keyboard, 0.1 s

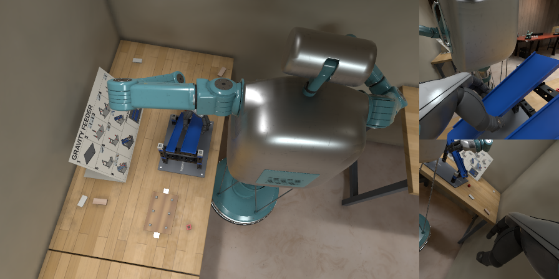R 482 1071 768, 0 100 0, -94 0 33, 21, tips 15 22 125, 15 73 125, 6 43 74. L -10 1103 468, -9 82 -57, -99 0 17, 54, tips 15 -12 124, 21 -80 125, 4 -81 125. Base. Camera 1282, 4 93 36, 100 -5 0

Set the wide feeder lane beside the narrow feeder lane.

L> f2 s1 x15
